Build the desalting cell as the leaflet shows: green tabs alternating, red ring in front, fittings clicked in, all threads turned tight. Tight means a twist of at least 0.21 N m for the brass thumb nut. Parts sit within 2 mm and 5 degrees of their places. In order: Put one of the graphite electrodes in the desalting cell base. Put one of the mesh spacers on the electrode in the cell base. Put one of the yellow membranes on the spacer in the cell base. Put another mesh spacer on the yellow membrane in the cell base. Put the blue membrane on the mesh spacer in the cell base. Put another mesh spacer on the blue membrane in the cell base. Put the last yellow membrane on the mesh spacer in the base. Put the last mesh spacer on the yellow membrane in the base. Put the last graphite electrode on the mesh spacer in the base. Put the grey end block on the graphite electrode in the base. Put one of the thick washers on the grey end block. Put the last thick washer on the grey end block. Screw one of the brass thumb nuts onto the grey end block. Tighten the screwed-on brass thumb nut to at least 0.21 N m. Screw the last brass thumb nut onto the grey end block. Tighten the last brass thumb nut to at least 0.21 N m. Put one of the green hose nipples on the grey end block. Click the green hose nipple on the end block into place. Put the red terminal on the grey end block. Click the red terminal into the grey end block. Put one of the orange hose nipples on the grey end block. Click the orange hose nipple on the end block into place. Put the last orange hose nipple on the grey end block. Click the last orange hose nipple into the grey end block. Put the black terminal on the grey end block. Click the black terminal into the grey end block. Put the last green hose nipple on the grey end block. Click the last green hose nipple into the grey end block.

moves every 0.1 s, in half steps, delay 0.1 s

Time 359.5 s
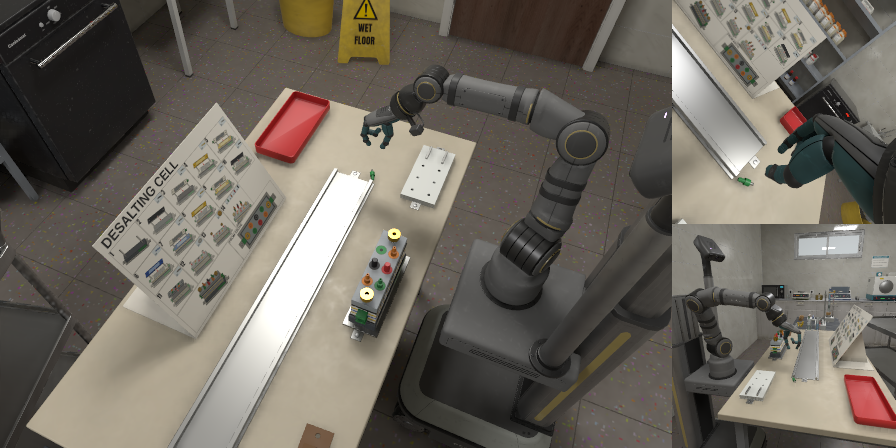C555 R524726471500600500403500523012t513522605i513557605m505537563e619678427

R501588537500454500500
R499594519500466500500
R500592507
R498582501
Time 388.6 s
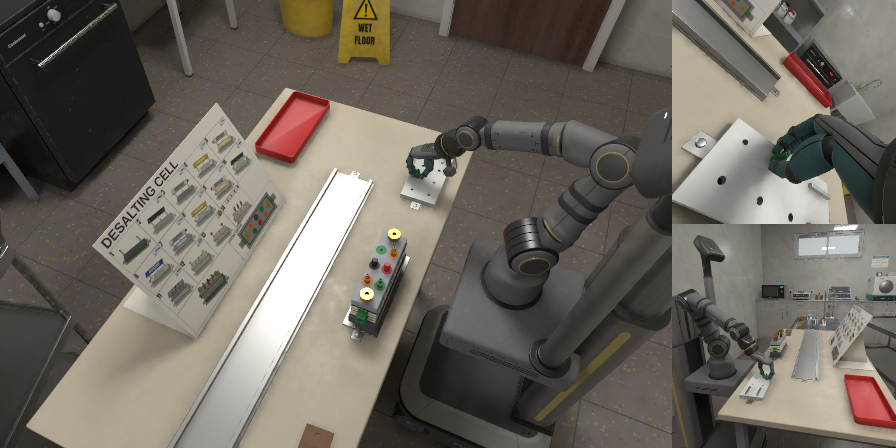C555 R554754471500600500416500555006t513530604i520549605m506550605e632679411

Rt500506499
Ri500496500
Ri500496499
R498494501m499496499
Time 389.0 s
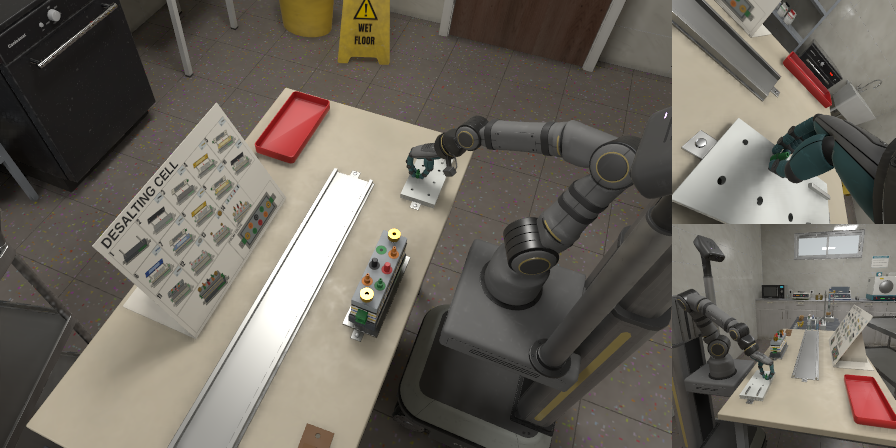C555 R554754471500600500416500555006t513530604i520549605m506550605e632679411

R498482501500502500500t501507498
R500454500500504500500
R499424498500508500500t501508497m500496498
R497396495500514500500
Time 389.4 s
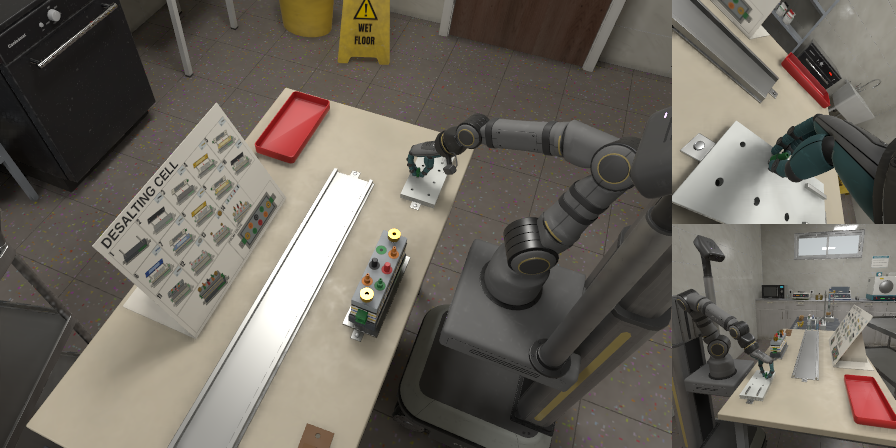C555 R554751471500600500417500555005t513530604i520548605m505549605e633679410

R492382486500522500500t501509497i499496499m500495498
R484384465499528498500
R475398441499530498500
R463426413499530498500
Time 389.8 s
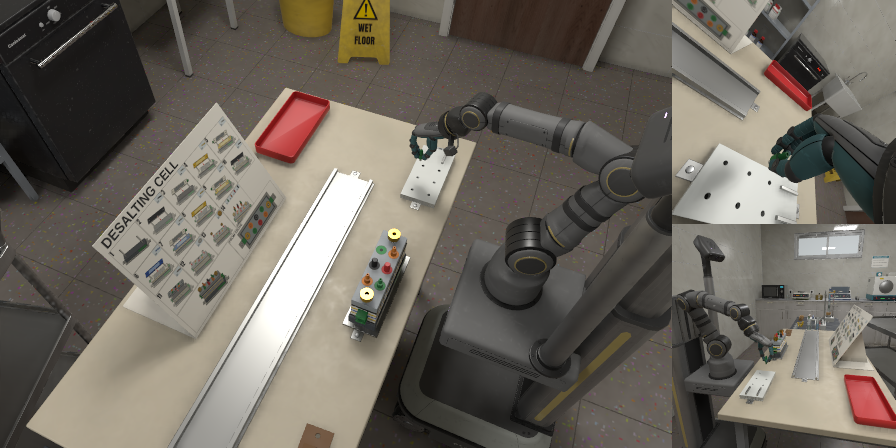C555 R553735470500600500422500563005t513531604i520548605m505549605e635680404

R456454394500530500500e500502468
R451478385500528500500
R451492380498526501500
R450498379498524501500
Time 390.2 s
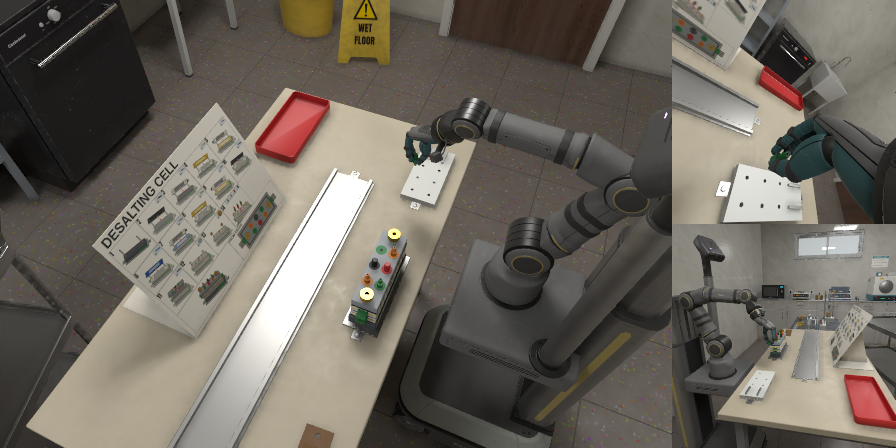C555 R546722452500600501436500577005t513531604i520548605m505549605e634680398

R450502379498524501500
R450500379498524501500
R448502380497524499500
R448500380497524499500
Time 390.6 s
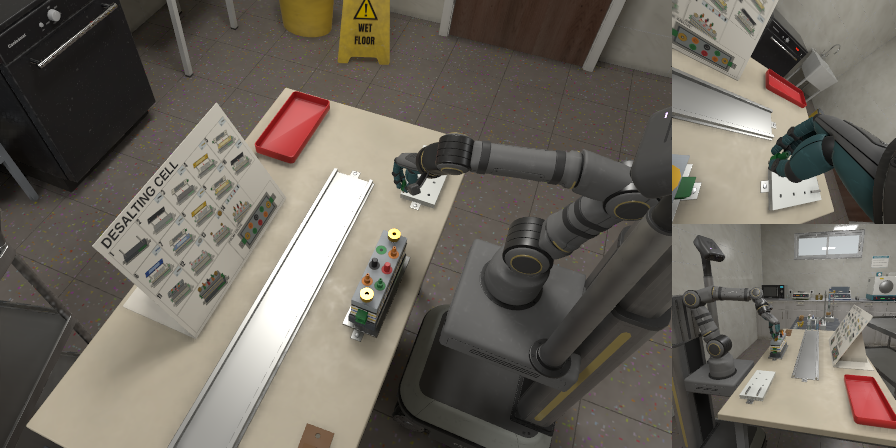C555 R539722433500600501447499585005t513531604i520548605m505549605e630679395

R449504381498526501500
R452516387498526501500
R460530400498524501500
R473546435498518501500
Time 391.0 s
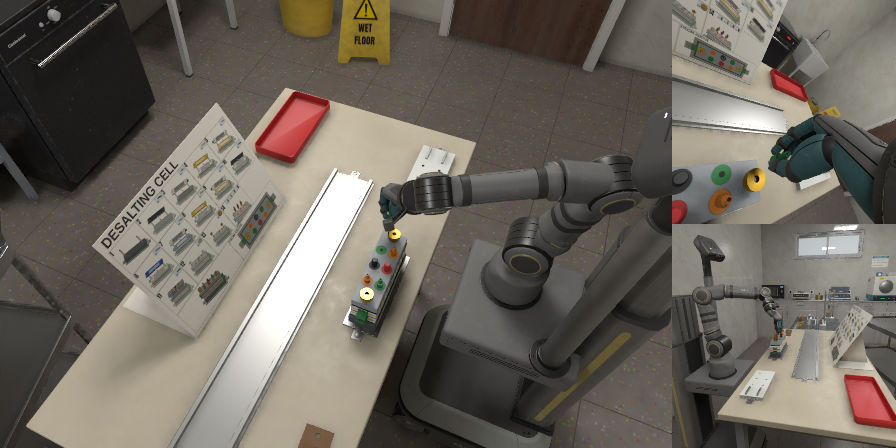C555 R529723410500600500462500593005t513531604i520548605m505549605e619676395

R486550469498514501500t500508498
R495536491
hold
hold
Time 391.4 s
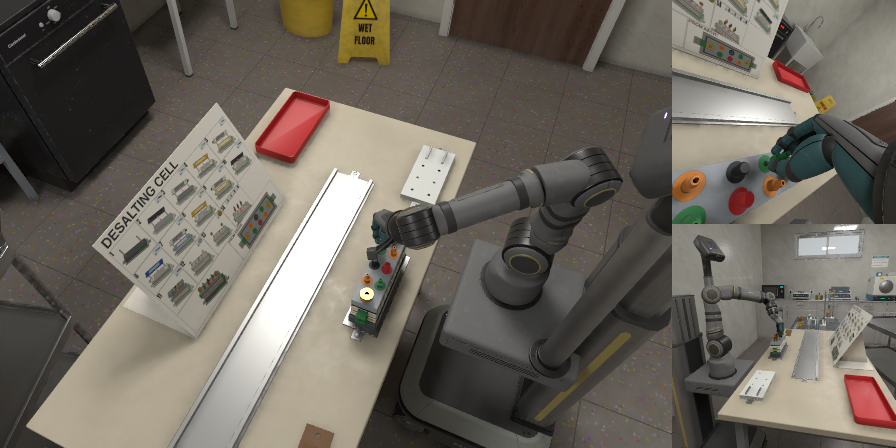C555 R525730401500600500471500596005t513530604i520547605m505549605e611674398

hold
hold
Rt499507498i499497499
Ri499498499
Rt499506498
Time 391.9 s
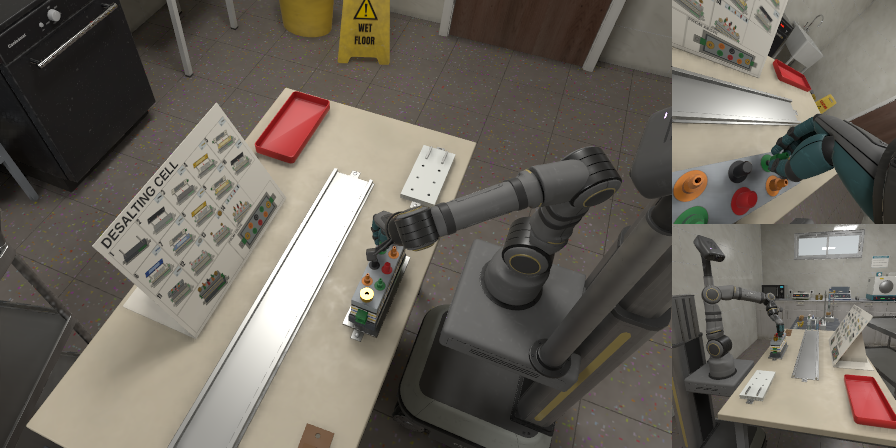C555 R525731401500600500472500596005t513530604i520547605m505549605e611674398

hold
Rt500507498
hold
Rt500506498m500496498
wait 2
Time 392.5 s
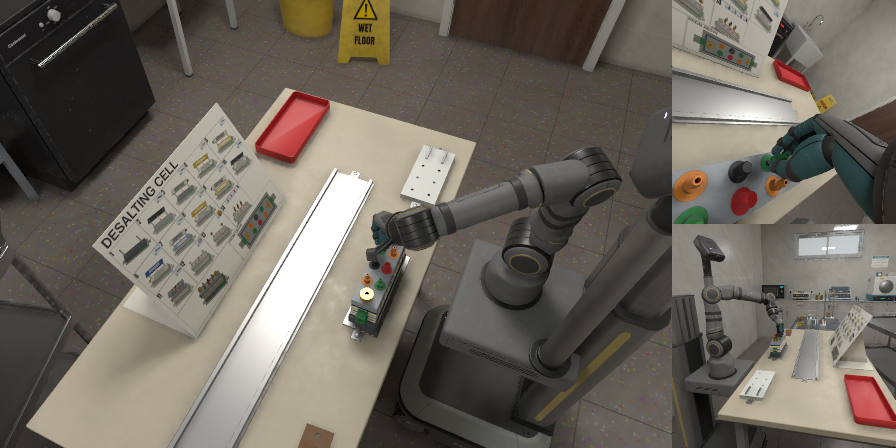C555 R525731401500600500472500596005t512530604i520548605m505549605e611674398

Ri500498500
hold
hold
R499500503504500500500
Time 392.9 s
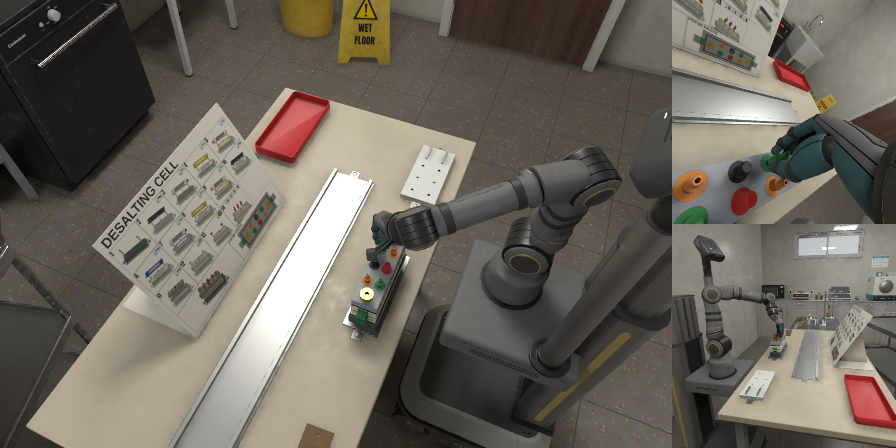C555 R525731401500600500472500596006t512530604i520548605m505549605e611674398

R498502501505500501500
R498504501
R498506501503500501500
hold
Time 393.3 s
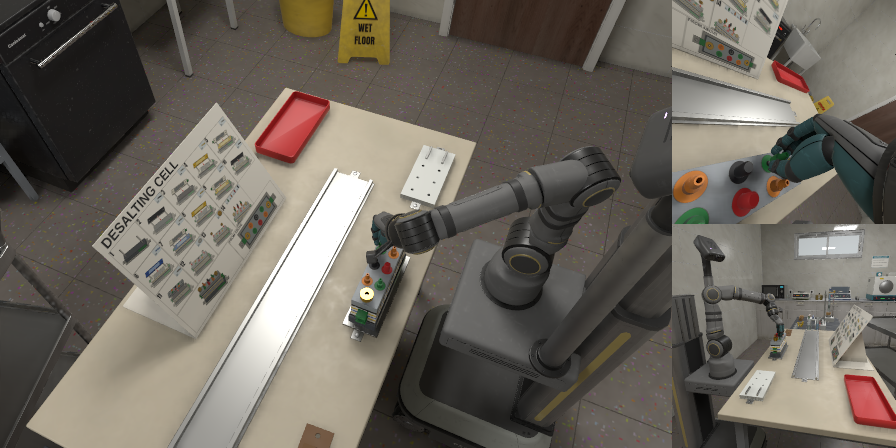C555 R525731401499600502471498596005t512530604i520548606m505549605e610674398

R499504503
R499504503
hold
R498502501
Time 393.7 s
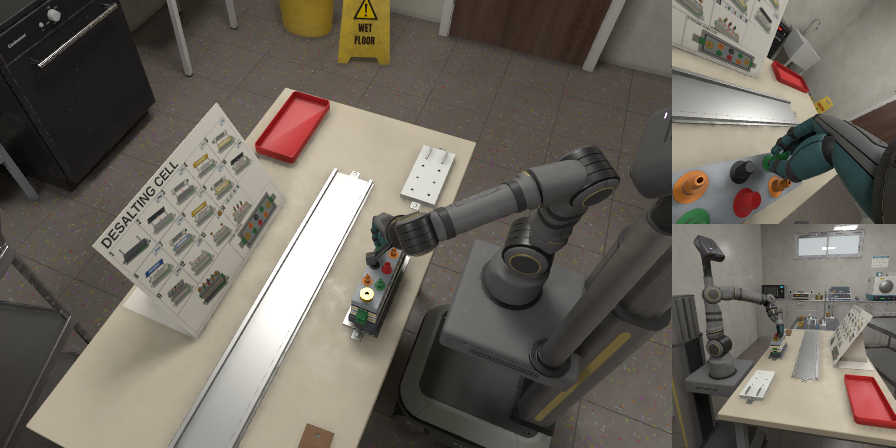C555 R525732401499600503472497596005t512530604i520548606m505549605e610674398

Rt500505498
R500500500
R501500502
Rt500506498
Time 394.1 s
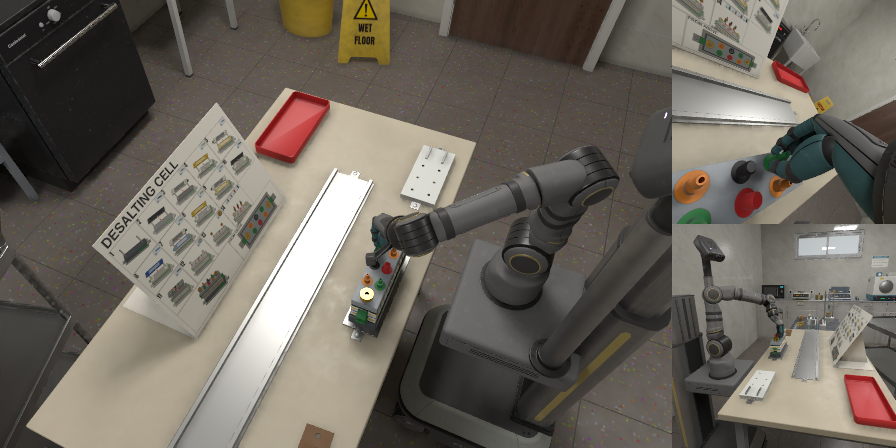C555 R525732401499600503472497596006t512530604i520547605m505549605e610674398

R500500504
R499502503
R499504503i499498499
R498504501
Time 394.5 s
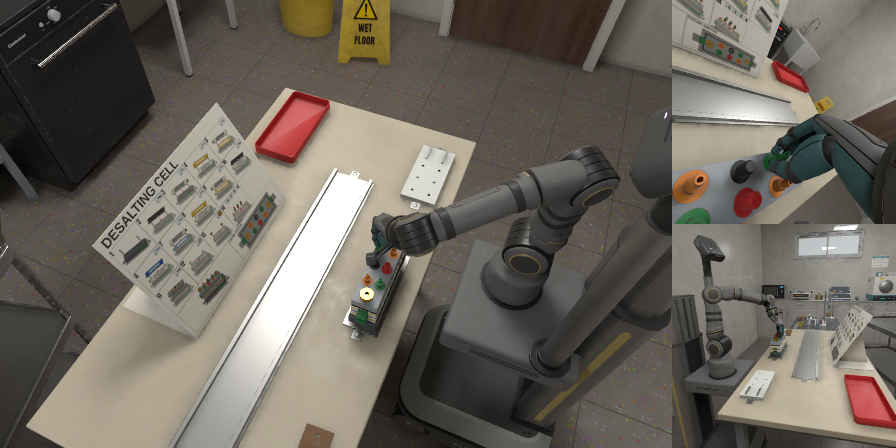C555 R525733401499600503472497596006t513530604i520547605m505549605e610674398

hold
hold
hold
R501504502t500503499i500499499m500498499
R501506502t500499500i500499500m500499500
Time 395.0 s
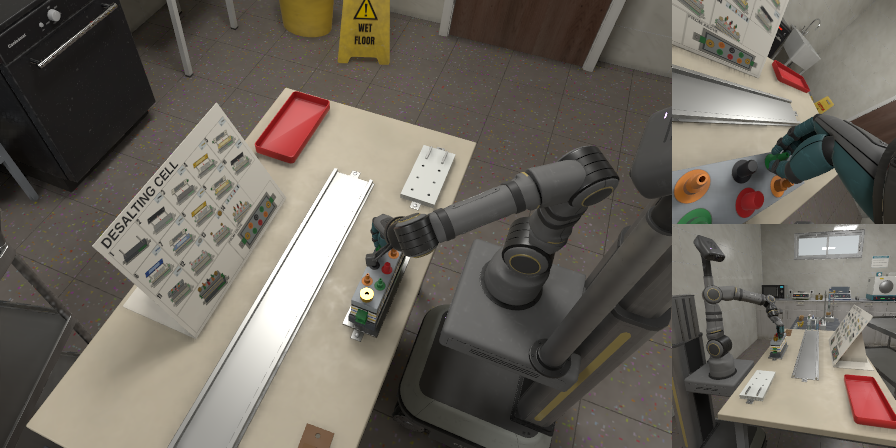C555 R525733401499600503471497596006t512530604i520548605m505549605e610674398

R499506503i500501500m500501500
Rt500499500i500502500m500502500
Rt500498500i500503500m500503500
Rt500497500i500504500m500503500
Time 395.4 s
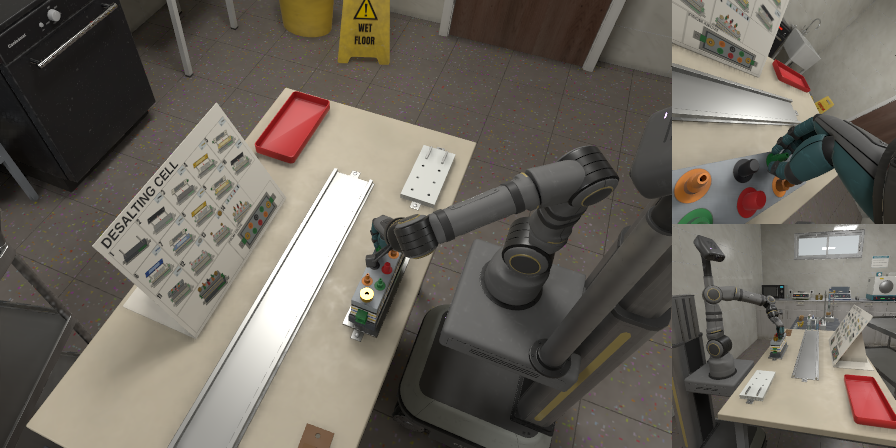C555 R525734401499600503471497596009t512528604i520549605m505551605e610674398

R501496502496500498500t500497500m500503500
R502490503494500497500i500504500
R500476504
R500462504m500501500
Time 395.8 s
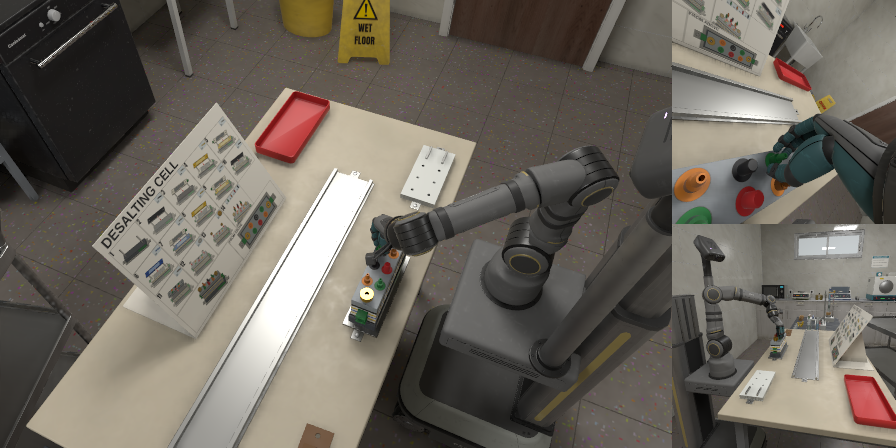C555 R525733401500600501471499596015t512525604i520553605m505554605e610674398

R499462503
R503472501t500499500
R509486492
R518494483
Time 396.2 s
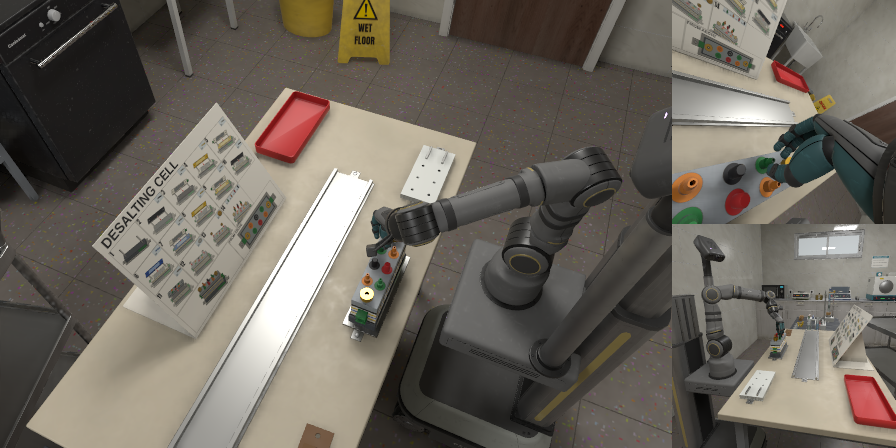C555 R526728401500600500471500596017t512525604i520554605m505554605e611674398

R518498483
R510500489
hold
hold
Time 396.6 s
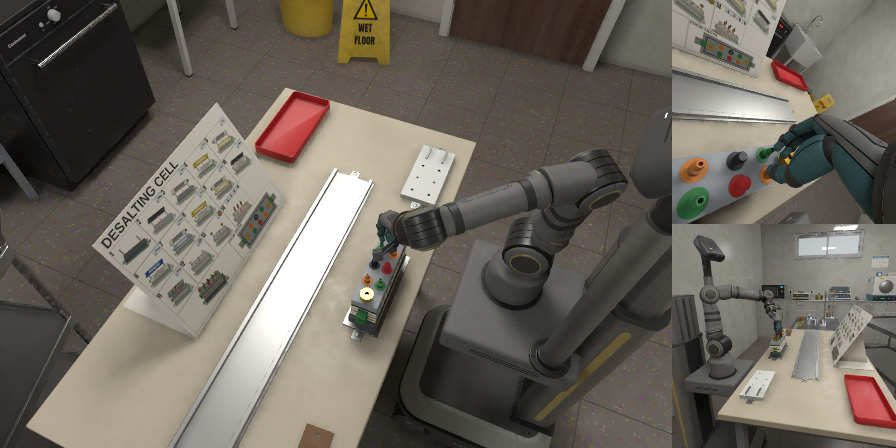C555 R528727399500600500472500596017t512524604i520554605m505554605e613675397

hold
R499502503
R499504503
R499510503
R498514501
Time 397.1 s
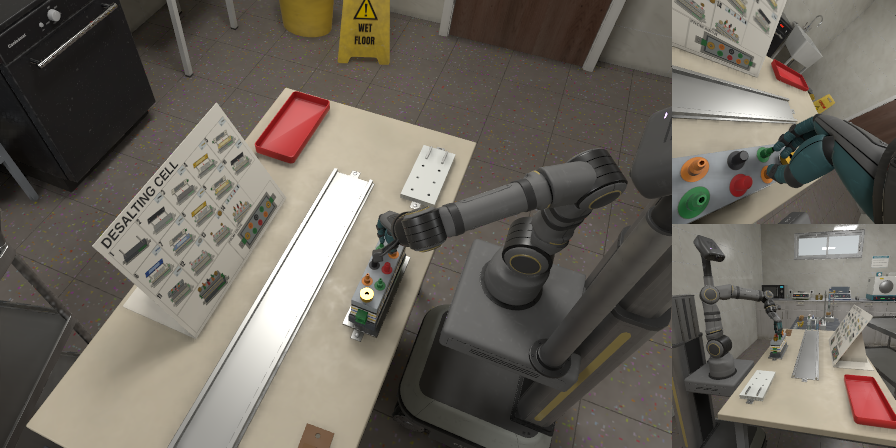C555 R528728399501600500471500596017t512524604i520554605m505554605e613675397

R498520501
R500526500
R500526500
R500522500i501504502
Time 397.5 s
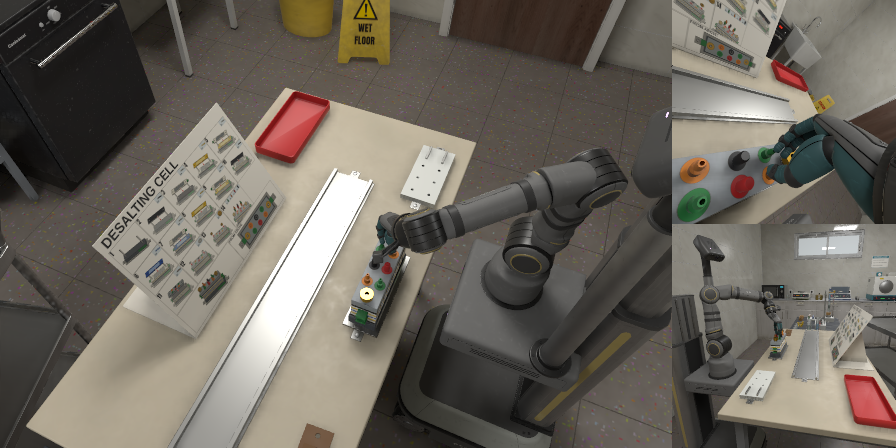C555 R528729399499600501472499596016t512524604i519552604m505554605e613674397

R500512500
R500502500i501505503
R500496500i501505503
R497492502i501505502
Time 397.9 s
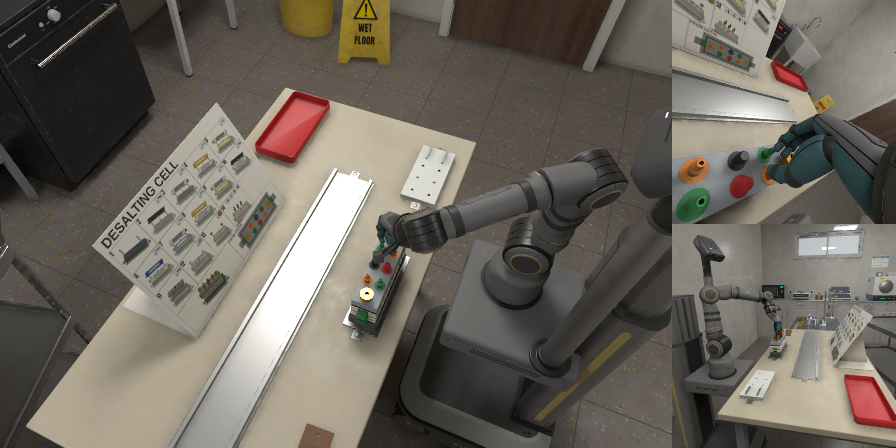C555 R528728399500600501471499596017t512524604i520553605m505554605e613675397

R488492512
R480496521i500502500
R482516520i500498499
R489538513
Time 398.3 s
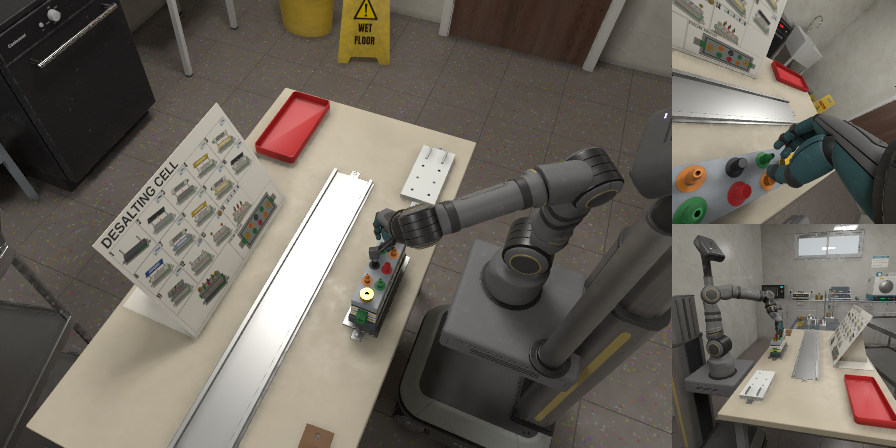C555 R526728400501600500471500596019t512524604i520557606m505554605e612675398

R497542506
R499530503
Ri499499500
R499506503
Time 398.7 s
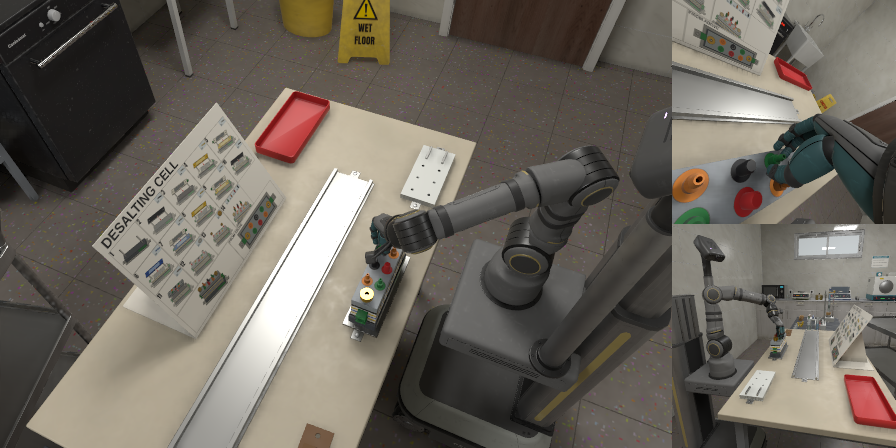C555 R525734401501600500471500596018t512524604i521555606m505554605e610674398

hold
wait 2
Rt500502500i500496500m500498500
R500502500t500504500i500494500m500496500
Rm500496500
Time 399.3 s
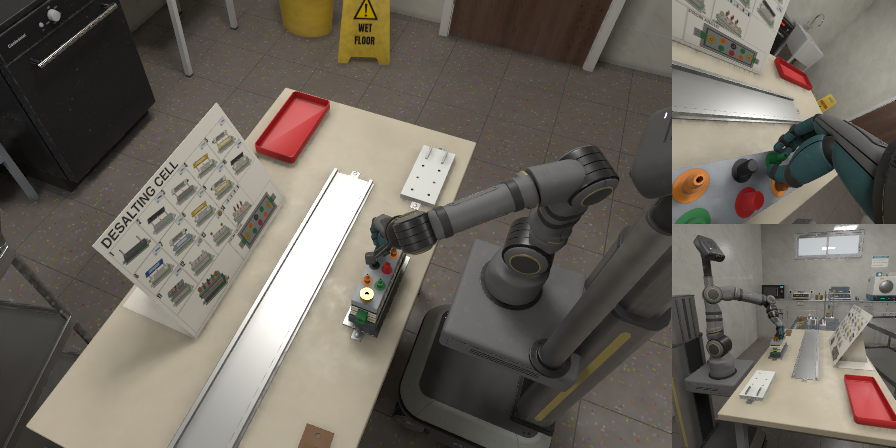C555 R525734401501600500471500596017t512524604i520555606m505554605e610674398

Rt500504500i500496499m500495500
R499500503t500504500m500496500
Rt500502500i500499500m500499500
Rt501503499i500497499m500499499
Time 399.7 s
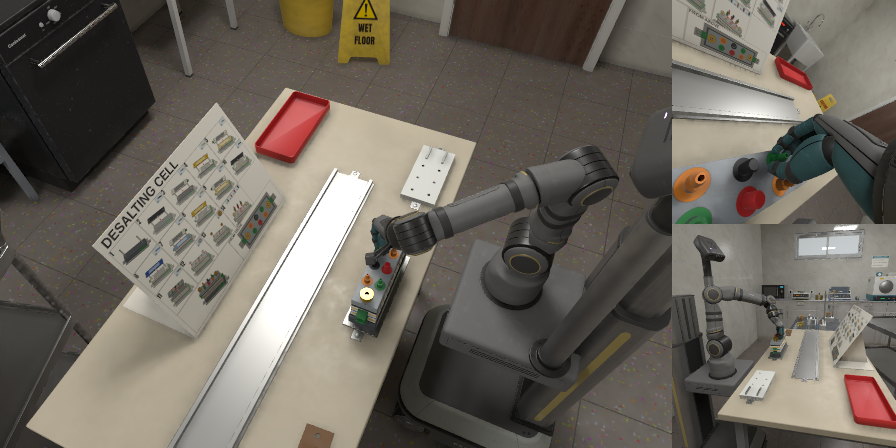C555 R525735401501600500471500596007t513528604i520548605m505549605e610674398

Rt501507497i499495498m500498498
R499496503t501508497m500497498
R499492503t501509498i499495499m500496499
Rt500506498i500497499m500498499
R499492503t501507498i499496499m500497499
Rt501509497
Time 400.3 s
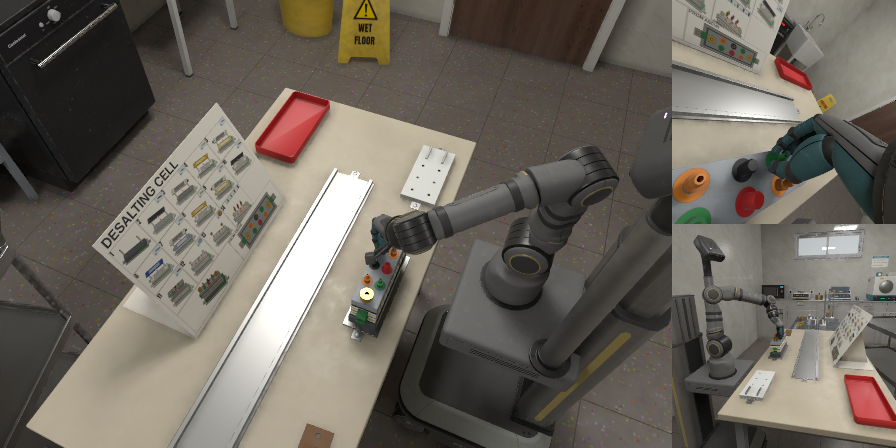C555 R525734401501600500471500596006t513529604i520547605m505549605e610674398

Rt501510497i499495499m500496499
hold
Rt501510497m500496498
Rt501511497i499494498m500495498e501500509
Re497500515
Re496498521
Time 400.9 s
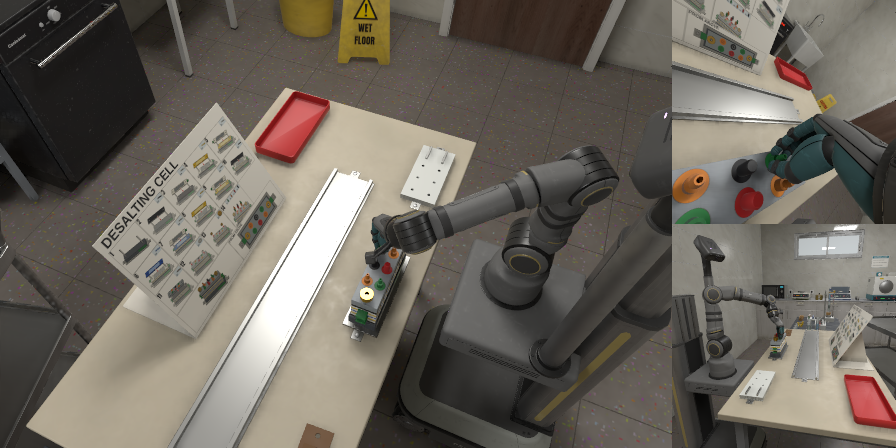C555 R525734401500600500472500596005t513529604i520547605m506548605e610674399

hold
Re497498518
Rt500509497i499496499m499496498
Rt500507498i499497499m499497499e495500519
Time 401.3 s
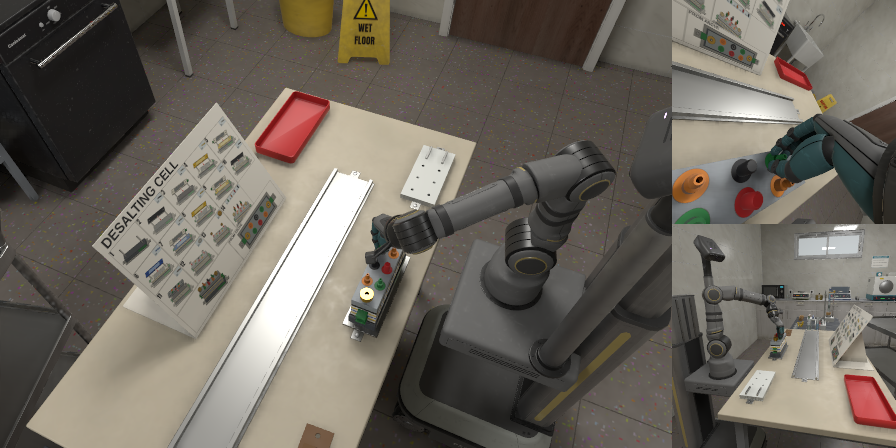C555 R525734401500600500471500596005t513529605i520546605m506548605e609674402

R501498502t500502500i500499500m500499500
R501500502t500499500i500501500m501501500
Rt500499500m501501500
R499502503t500498499i500502499m500502499
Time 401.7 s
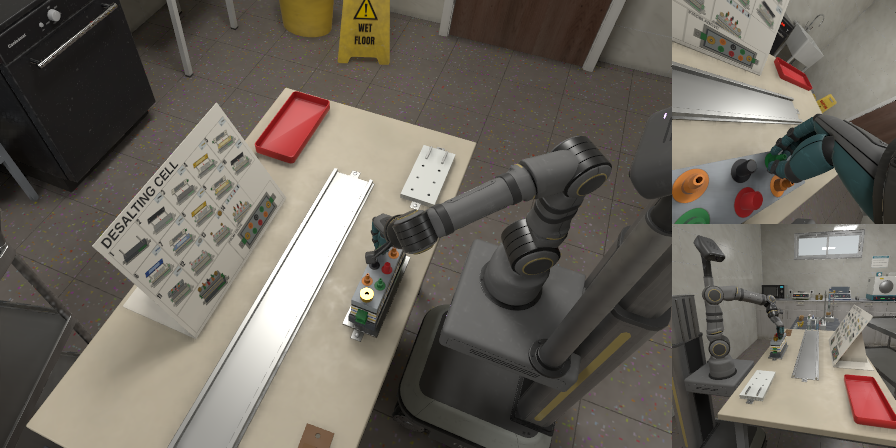C555 R525734401500600500471500596007t513528605i521547606m506549606e608674404

Rt500498500i500502500m500503500
Rt500495500i500508500m500506500
R500498500t500490500i500512500m500511500
R500492500i500512500m500511500
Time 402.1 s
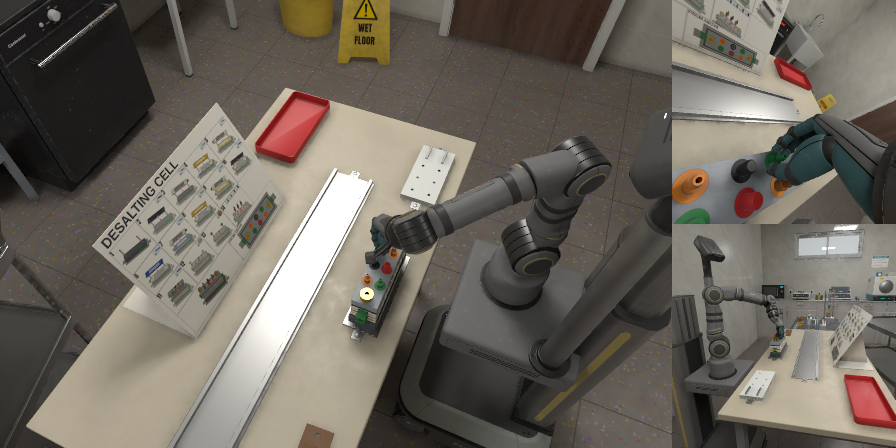C555 R525734401500600500471500596013t513525605i521550606m506552605e608674404

R500468500
R501442502498498501500t500497500m499503500
R508422502500494500500
R518418503500488500500
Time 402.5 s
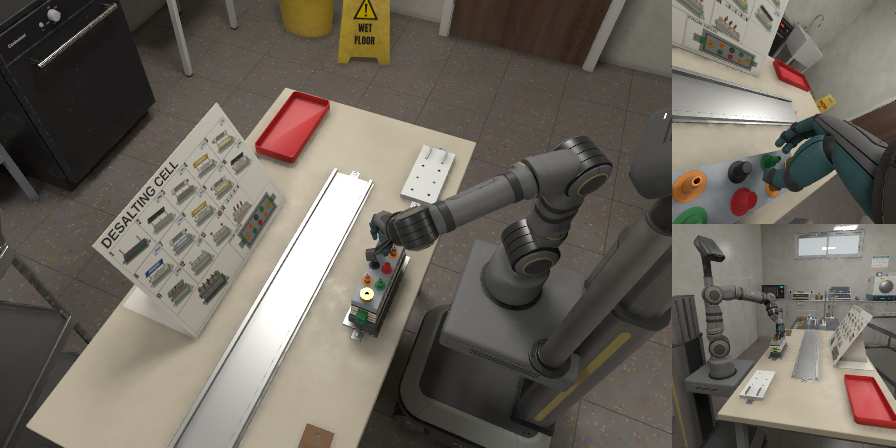C555 R525730401500600500471500596033t513517604i521562606m506563605e609674404

R536436502500476500500
R551458505500466500500
R563476505500458500500i499500500
R567484503500456500500
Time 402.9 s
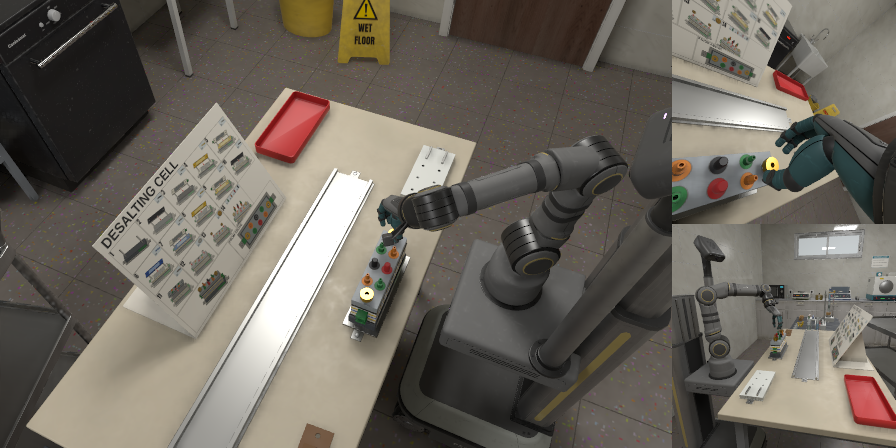C555 R529719401500600500463500593033t513516605i521562606m505563605e618675405

R567488503499456498500
R567488503499456498500e584536541
R567488503500456500500e576540555
R565488504500456500500e564544567
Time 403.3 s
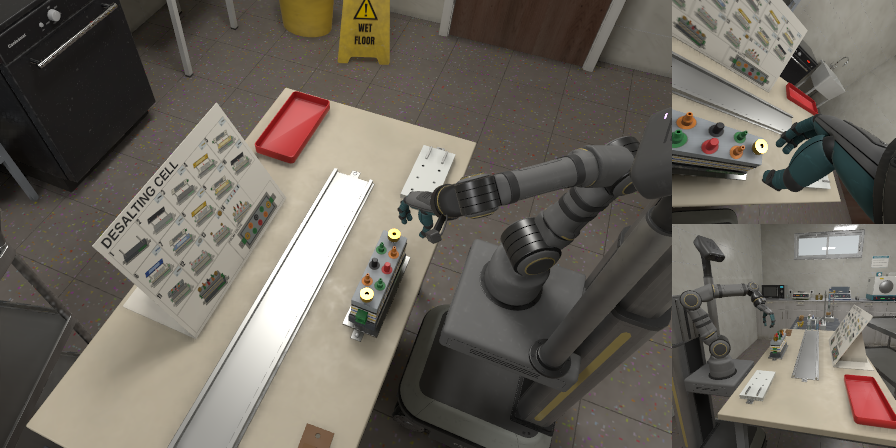C555 R541716402500600500440500580034t513516605i520562606m505563605e634680410

R556492504500462500500e550542561
R541494504499470498500
R524496502501482497500
hold
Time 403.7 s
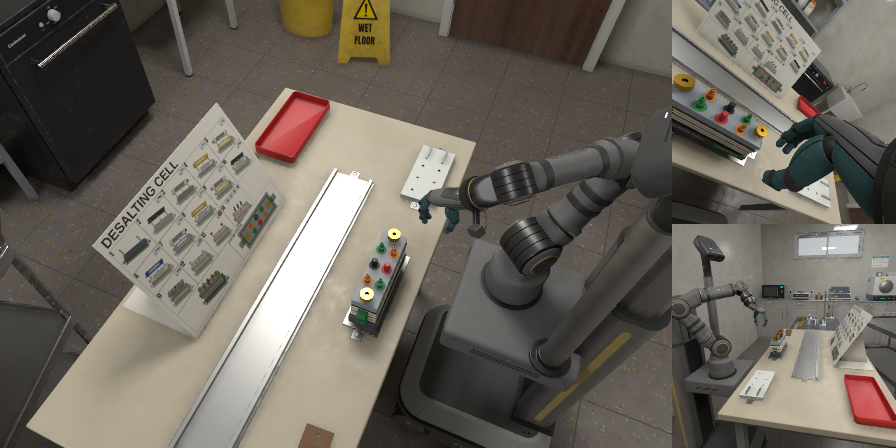C555 R552714402499600500422499562034t513516605i520562606m505563605e644687420

hold
hold
hold
hold
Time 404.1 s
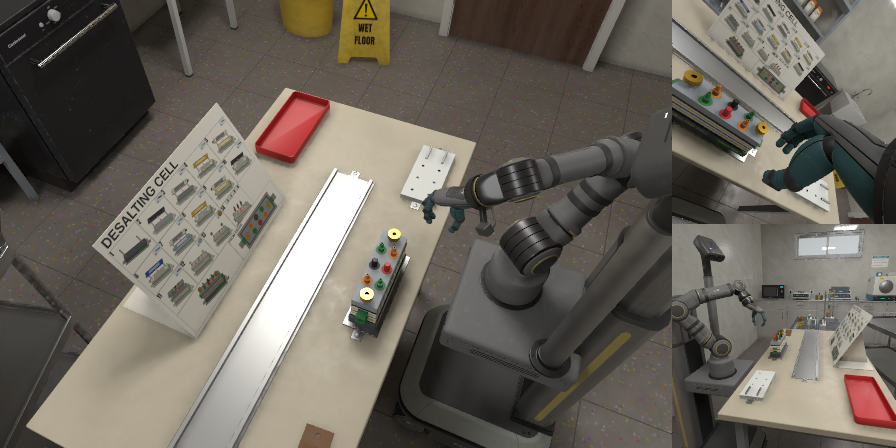C555 R554714402500600500418500558034t513516605i520562606m505563605e645688422

R499500503
hold
hold
hold
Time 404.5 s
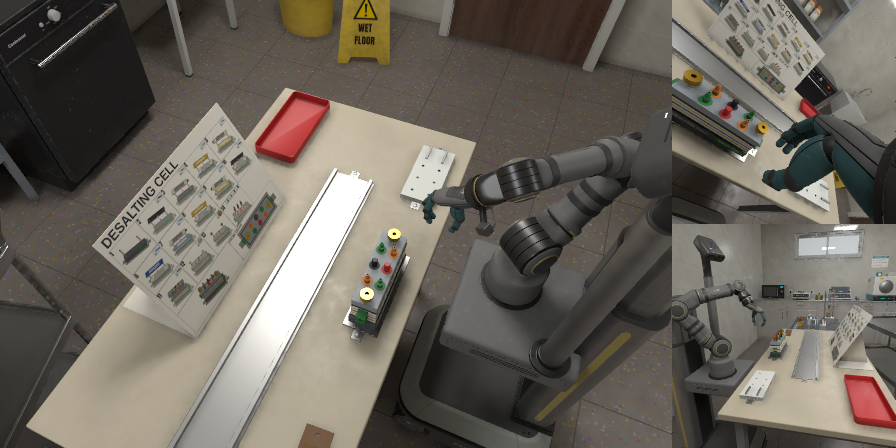C555 R554714402500600500418500558034t513516605i520562606m505563605e645688422

hold
hold
hold
hold
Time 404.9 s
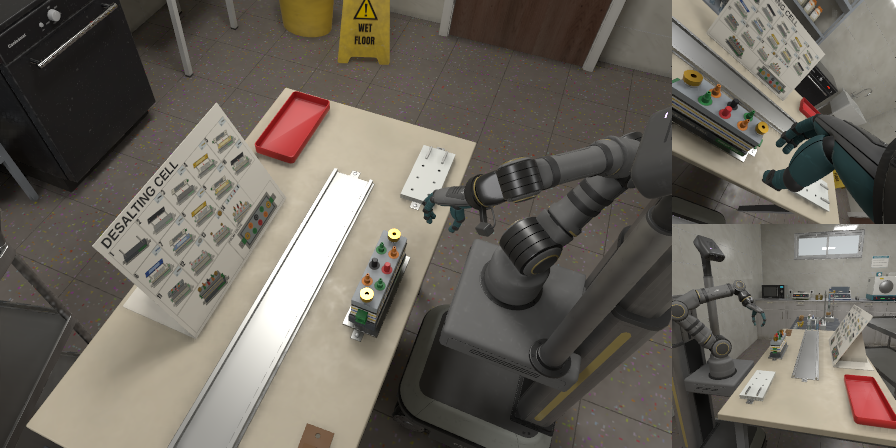C555 R554714402500600500418500558034t513516605i520562606m505563605e645688422

done
